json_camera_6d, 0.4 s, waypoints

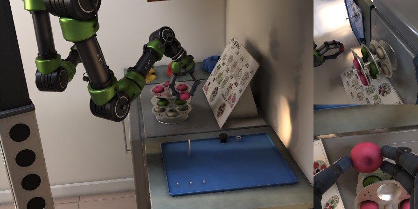R 107 -44 1665, 8 90 42, -100 10 -2, 37, tips 0 -27 145, 12 28 146, -12 26 146. L -193 -84 1901, 59 60 -54, 15 58 80, 126, tips 0 75 145, 12 -74 147, -12 -74 147. Base. Camera 1704, -7 -90 -42
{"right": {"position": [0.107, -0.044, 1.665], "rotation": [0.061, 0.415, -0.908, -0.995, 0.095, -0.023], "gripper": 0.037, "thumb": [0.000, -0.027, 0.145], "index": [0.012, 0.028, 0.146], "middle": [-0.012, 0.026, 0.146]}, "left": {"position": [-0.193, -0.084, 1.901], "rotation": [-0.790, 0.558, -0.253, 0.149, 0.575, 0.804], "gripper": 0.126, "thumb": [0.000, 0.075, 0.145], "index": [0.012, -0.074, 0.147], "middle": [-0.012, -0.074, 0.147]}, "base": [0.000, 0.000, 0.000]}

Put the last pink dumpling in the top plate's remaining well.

{"right": {"position": [0.073, -0.075, 1.732], "rotation": [0.134, 0.415, -0.900, -0.989, 0.120, -0.091], "gripper": 0.022, "thumb": [0.000, -0.023, 0.145], "index": [0.012, 0.024, 0.146], "middle": [-0.012, 0.025, 0.146]}, "left": {"position": [-0.193, -0.084, 1.902], "rotation": [-0.787, 0.558, -0.263, 0.140, 0.577, 0.805], "gripper": 0.126, "thumb": [0.000, 0.075, 0.145], "index": [0.012, -0.074, 0.147], "middle": [-0.012, -0.074, 0.147]}, "base": [0.000, 0.000, 0.000]}
